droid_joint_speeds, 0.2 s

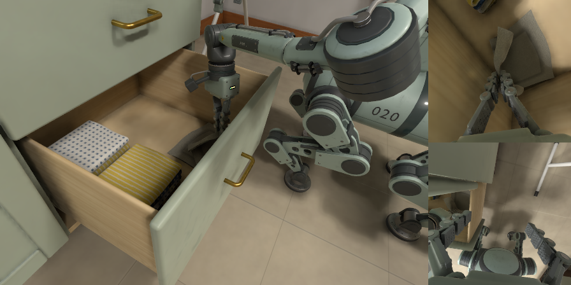R joints 74 7 -80 79 -107 95 -110, 551 73 345, 0 0 -100, 0 -100 0, 116. L joints 26 47 -54 92 52 -87 -80, 423 304 105, -18 10 -98, 88 -43 -21, 5. Torso joints 38. Camera 236 795 545, 28 -67 -68, -88 -47 10

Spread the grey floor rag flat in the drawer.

[0.00, 0.00, 0.00, 0.00, 0.00, 0.00, 0.00, 0.00, 0.00, 0.00, 0.00, 0.00, 0.00, 0.00, 0.00, 0.96, 0.000]
